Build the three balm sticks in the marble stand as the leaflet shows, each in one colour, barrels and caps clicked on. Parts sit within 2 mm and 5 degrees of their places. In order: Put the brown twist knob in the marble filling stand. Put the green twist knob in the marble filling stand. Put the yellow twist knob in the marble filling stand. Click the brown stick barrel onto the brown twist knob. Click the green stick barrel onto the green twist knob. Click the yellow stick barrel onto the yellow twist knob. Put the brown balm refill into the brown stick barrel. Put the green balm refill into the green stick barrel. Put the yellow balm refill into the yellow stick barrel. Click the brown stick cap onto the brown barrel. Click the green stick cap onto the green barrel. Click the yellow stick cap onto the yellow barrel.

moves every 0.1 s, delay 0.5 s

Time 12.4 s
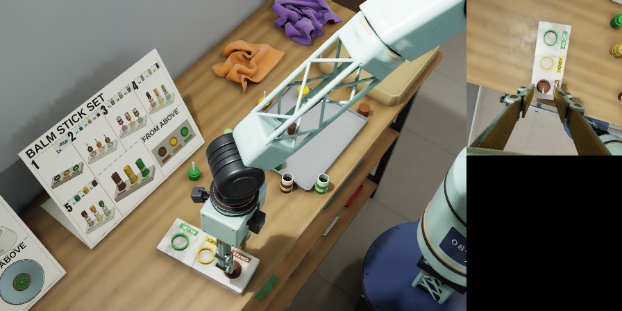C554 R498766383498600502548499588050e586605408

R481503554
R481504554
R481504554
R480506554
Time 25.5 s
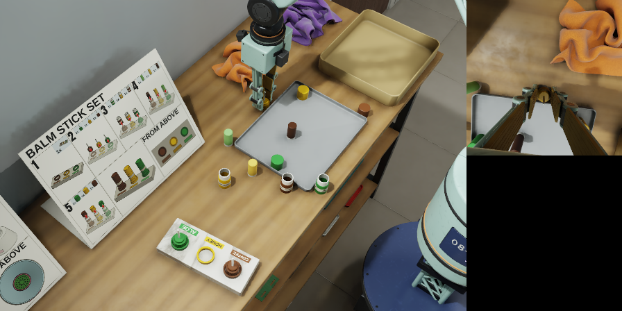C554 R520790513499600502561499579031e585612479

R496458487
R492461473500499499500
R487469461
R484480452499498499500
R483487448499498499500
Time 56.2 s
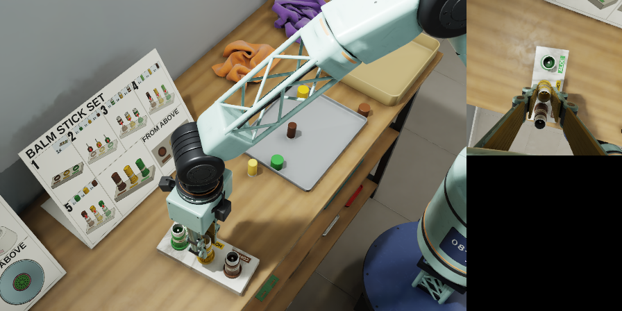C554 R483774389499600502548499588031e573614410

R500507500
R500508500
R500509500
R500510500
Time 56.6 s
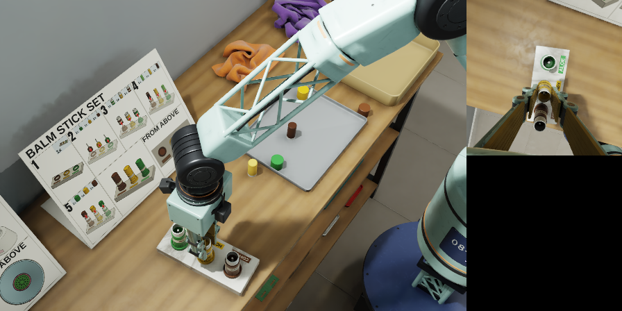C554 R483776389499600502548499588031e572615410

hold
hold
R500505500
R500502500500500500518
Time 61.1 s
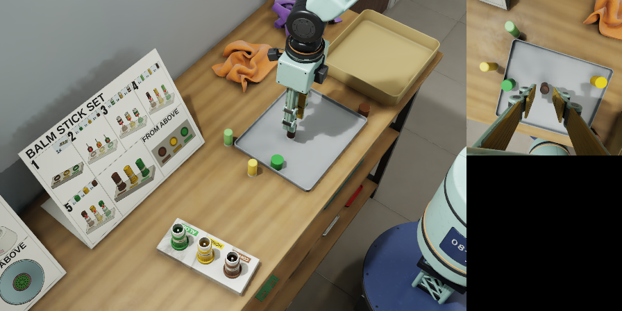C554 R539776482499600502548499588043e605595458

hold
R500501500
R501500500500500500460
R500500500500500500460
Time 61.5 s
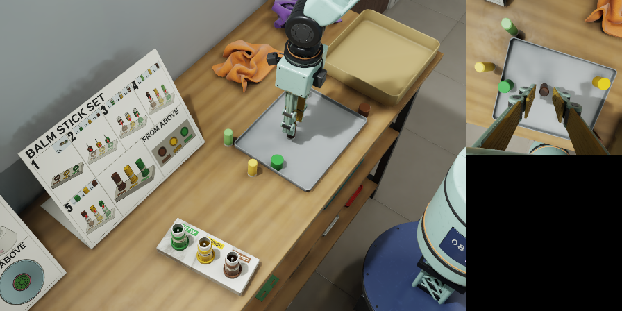C554 R539780483499600502548499588043e601597460

R500500500500500500460
R500500500500500500463
hold
hold
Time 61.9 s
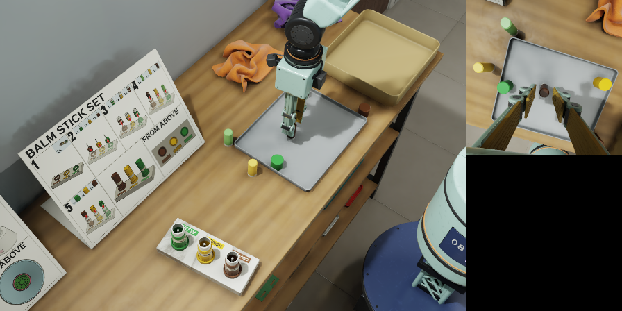C554 R539780483499600502548499588043e601597460

hold
hold
R500489500
R499476499
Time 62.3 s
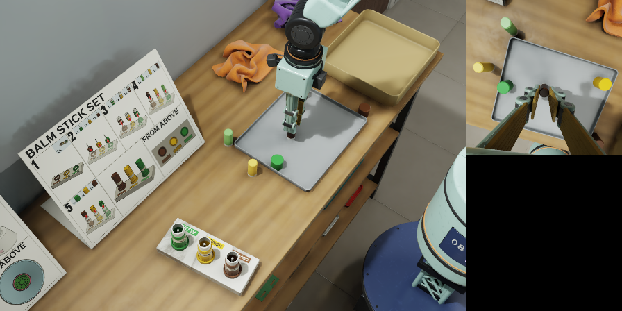C554 R539780483499600502548499588022e601597460

R496463490
R491459479
R487463465
R483471455
R479481449
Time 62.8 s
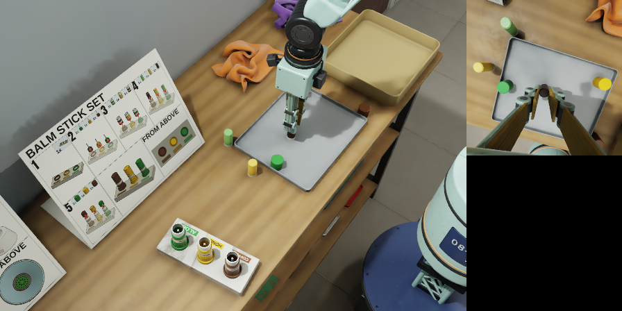C554 R539778483499600502548499588022e605595458

R478486446
R477489445
R478492445
R478491445
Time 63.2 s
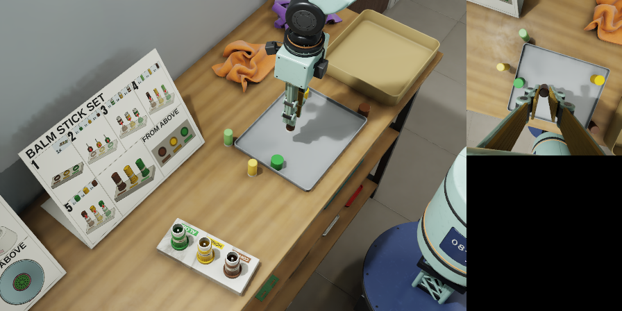C554 R535762473499600503548498587022e614590448

R479491443
R479490444
R478491444
R478491445
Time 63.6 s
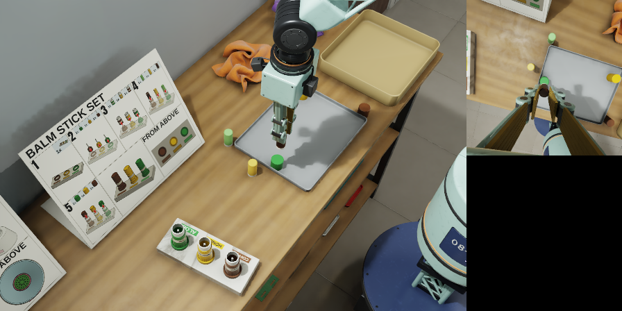C554 R527756451500600504548496587022e612590439

R478492445
R478492445
R478492445
R478495444
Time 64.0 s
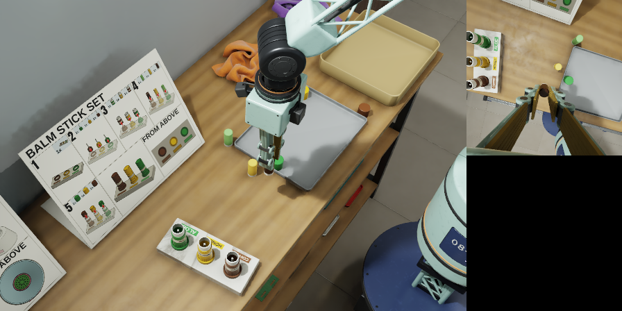C554 R518752429499600504548497588022e608591429

R478499445
R479509449
R482517457
R489522472
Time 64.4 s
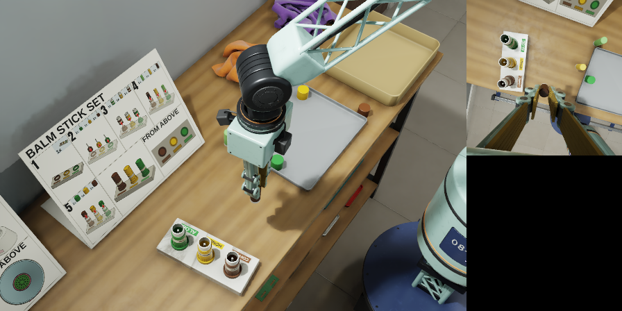C554 R509748407500600504548497588022e603594420

R495520487
R498513497
hold
R500501500
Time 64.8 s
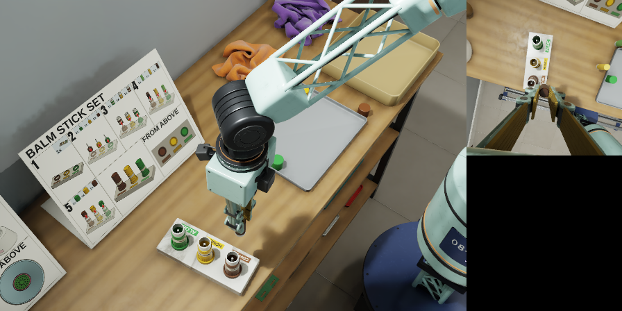C554 R501749386500600504548497588022e594600410

hold
hold
hold
R500501499
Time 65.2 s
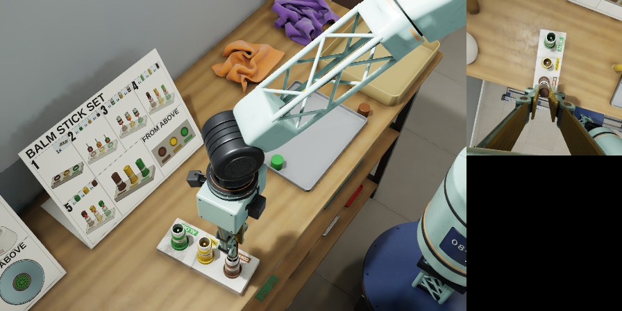C554 R499756380499600502548499588022e591602408

R500503500
R500505500
R501505500
R501505500
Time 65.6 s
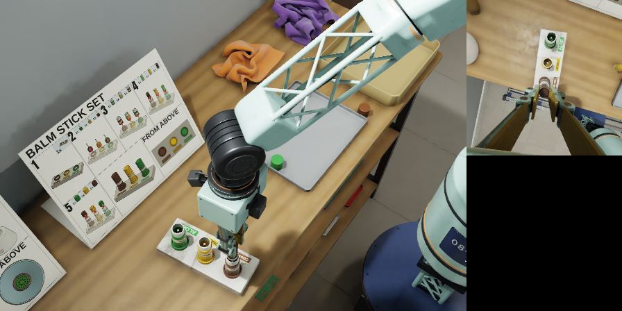C554 R499756380499600502548499588022e591602408

R500505500
R499506500
R500506500
R500506500
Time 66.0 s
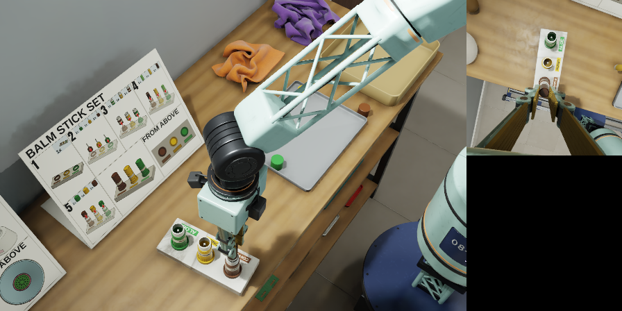C554 R499757380499600502548499588022e591602408

R500505500
R500505500
R501505500
R500506500
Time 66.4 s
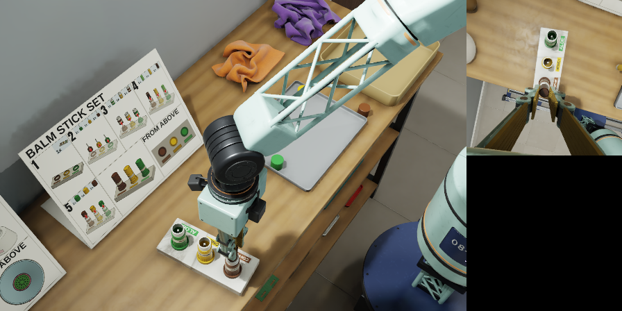C554 R499760380499600502548499588022e589603408

R500506500
R500505500
R500505500
R500505500
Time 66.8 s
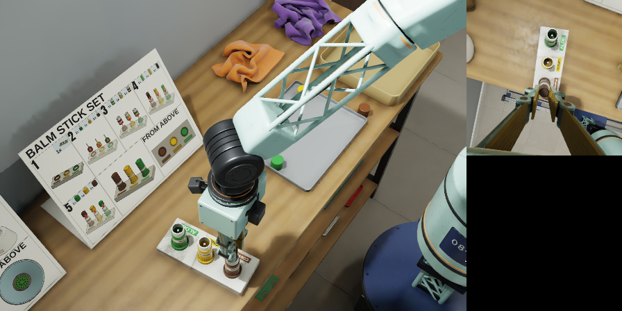C554 R499762380499600502548499588022e588604407

R500506500
R500506500
R500506500
R500505500
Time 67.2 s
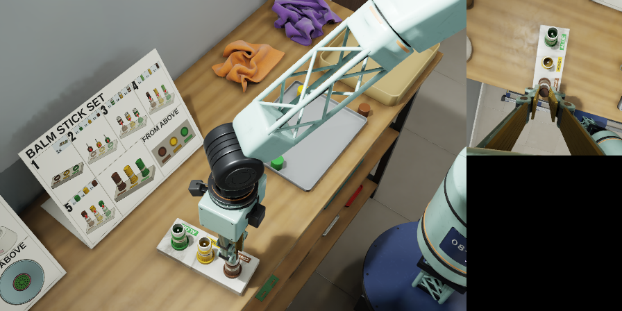C554 R499764380499600502548499588022e587605407

R501505500
R500504500
hold
R500500500
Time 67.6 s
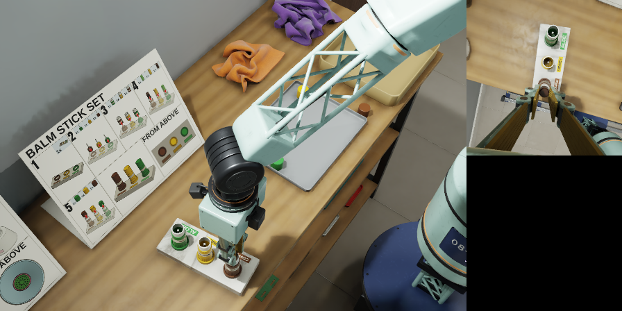C554 R499767380499600502548499588022e586605407

hold
hold
R500500500500500500520
hold
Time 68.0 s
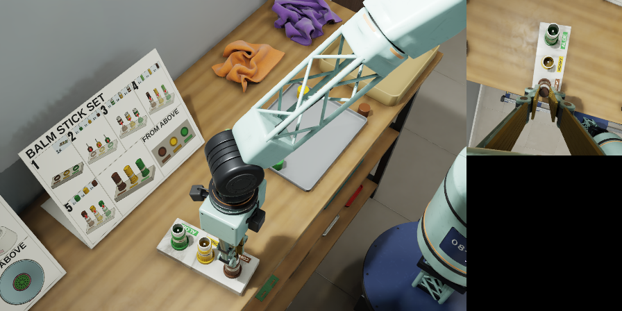C554 R499768380499600502548499588022e585606406

hold
hold
hold
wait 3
R500491502
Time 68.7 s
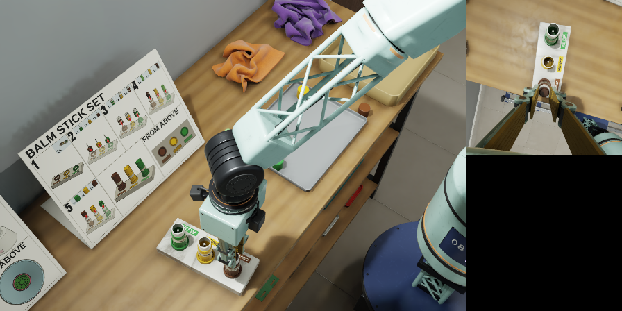C554 R499768380499600502548499588040e585606406

R500481507
R499474520
R498477534
R498485545
R499494551
R498502554
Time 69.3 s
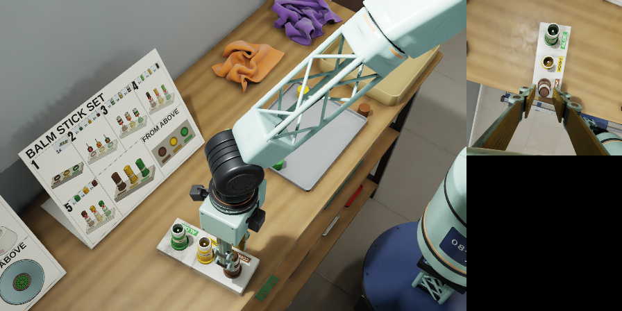C554 R499766381499600502548499588042e587604408

R499506555
R499508555
R499508555
R499508555
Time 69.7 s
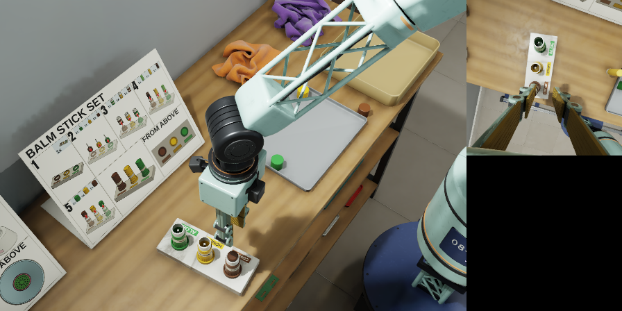C554 R498758395499600501548500588042e591601417

R499509555
R498509554
R498509554
R498509555
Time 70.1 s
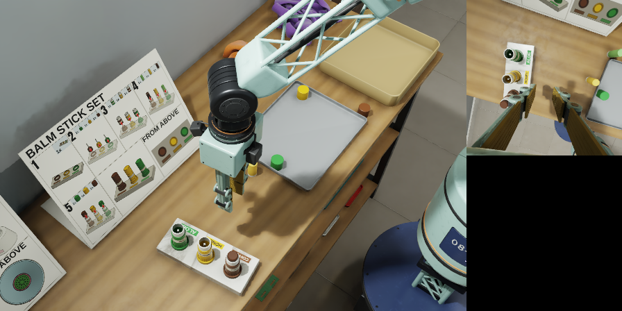C554 R498760417499600500548500588042e590601428

R498510555
R497512554
R497514552
R498516547
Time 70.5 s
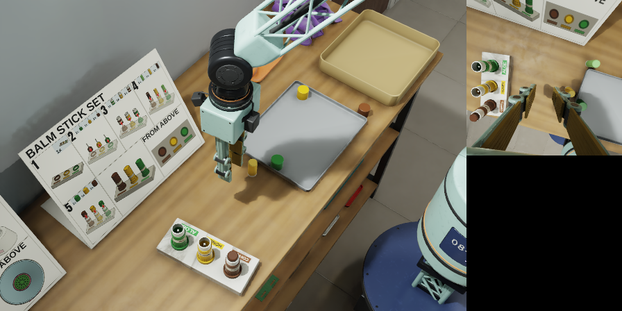C554 R497764440499600500548501588042e587602438

R499518540
R499519527
R499517514
R499511504
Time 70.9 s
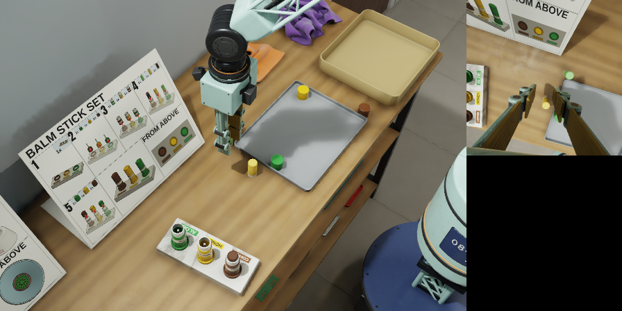C554 R496768462499600500548500588042e584605450

hold
hold
hold
R500505500
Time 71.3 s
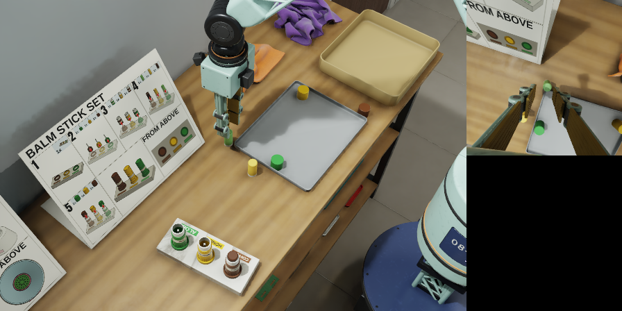C554 R496775477499600500548500588042e579610457

R500510500
R500512500
R500509499
R500505499
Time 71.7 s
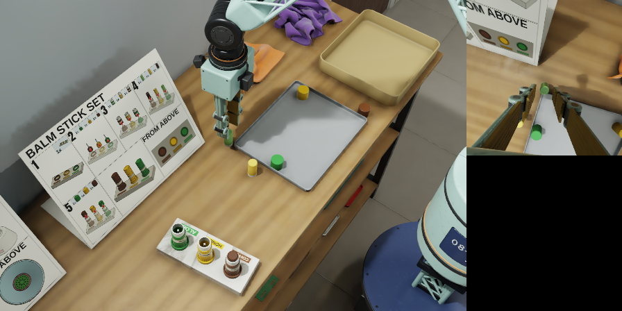C554 R495777477499600501548499588042e579610456

R500504500
hold
hold
R500500500500500500460
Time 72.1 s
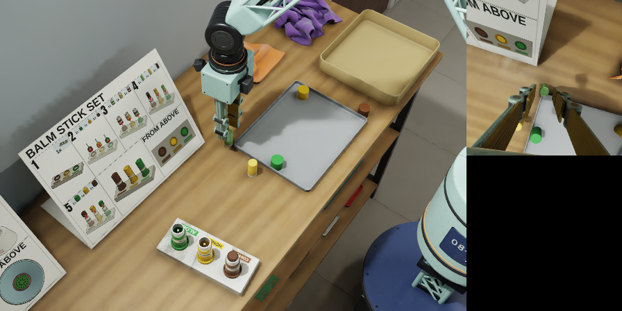C554 R496780477499600502548499588042e577611457

R500500500500500500460
R500500500500500500460
R500500500500500500468
hold
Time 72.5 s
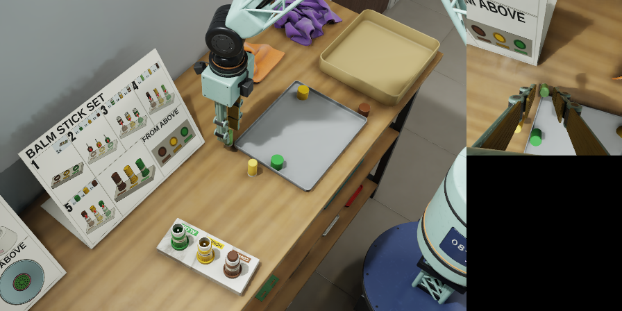C554 R496781477499600502548499588042e576612457

hold
hold
hold
R500489499
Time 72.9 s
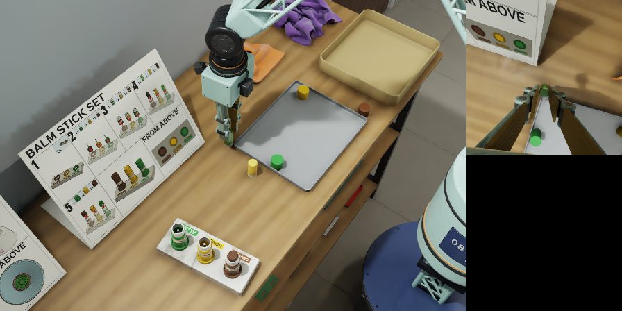C554 R496781477499600502548499588023e576612457

R499476497
R496463488
R491459478
R488462465
R484469456
R482477450
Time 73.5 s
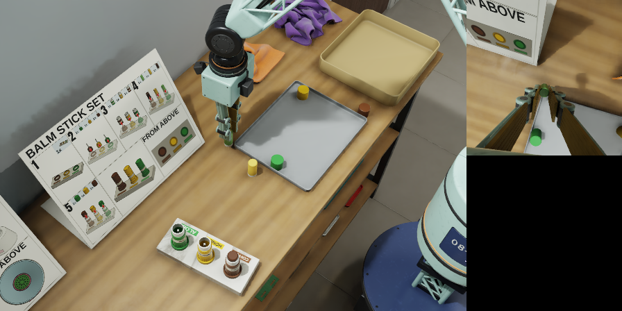C554 R495779477499600502548499588022e579610456

R481481447
R481485446
R481487447
R480487447
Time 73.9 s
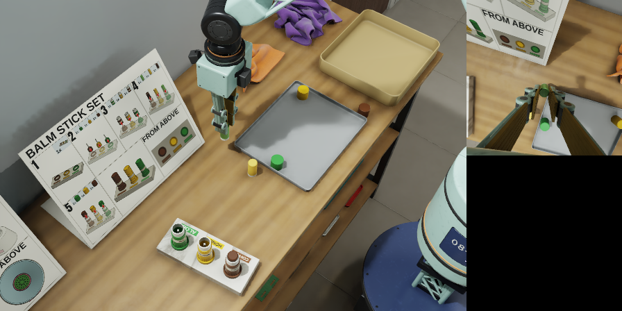C554 R492763466499600502548499588022e584605448

R480486446
R480487446
R481488446
R480490446
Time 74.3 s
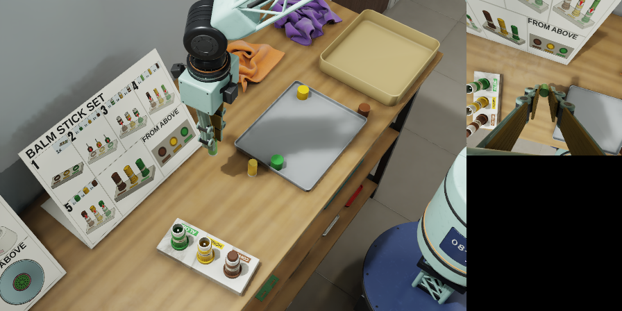C554 R484755445499600503548497588022e583605437

R480495446
R482507452
R485518461
R491523475
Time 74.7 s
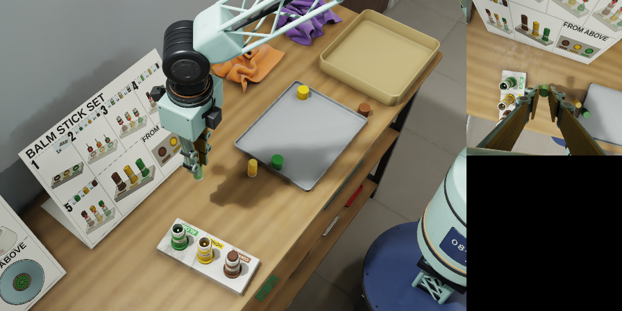C554 R476750423500600503548497588022e579608426

R496521488
R500513498
hold
R500500501
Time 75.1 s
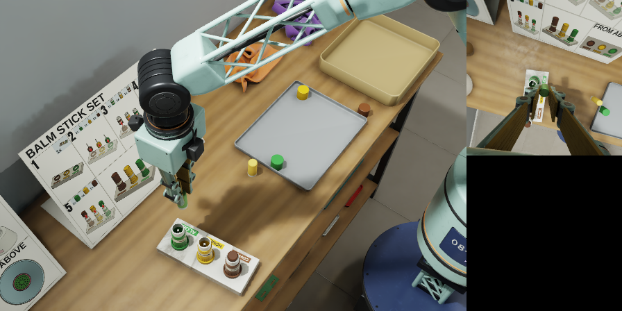C554 R469749402500600503548497588022e573613417

hold
hold
hold
hold
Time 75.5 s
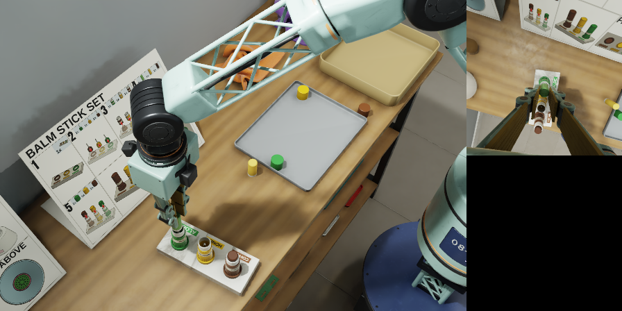C554 R467756398499600502548498588022e570615415

R501502500
R502504499
R501505499
R501506500
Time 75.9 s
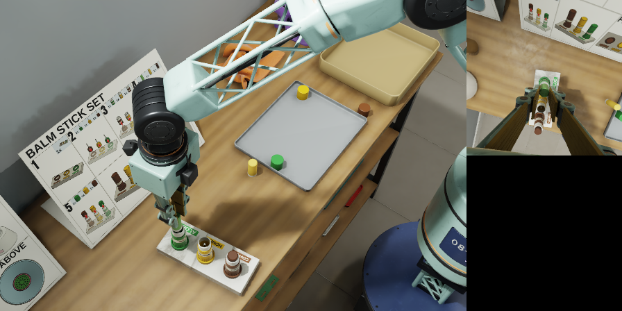C554 R467756398499600502548499588022e570615415

R500506500
R500506500
R500505500
R500505500
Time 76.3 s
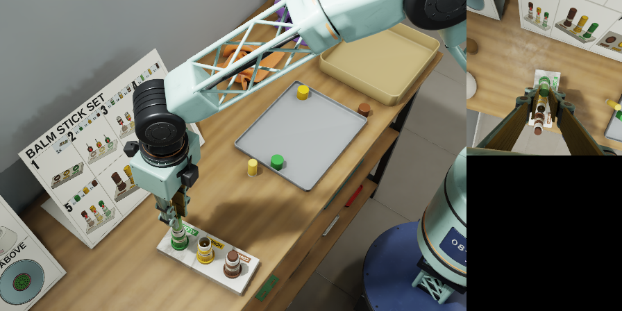C554 R468757397499600502548499588022e570615415

R500505500
R500506500
R500506500
R500505500
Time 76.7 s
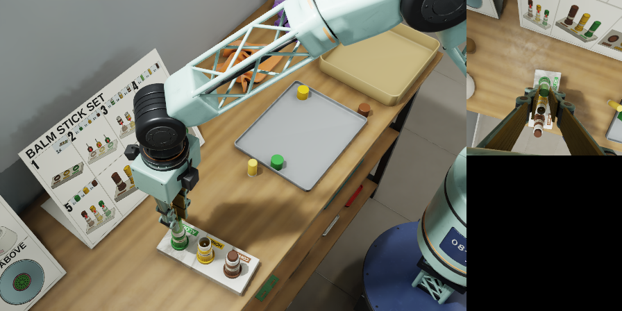C554 R468760398499600502548499588022e569616415

R500505500
R500506500
R501506500
R501506500
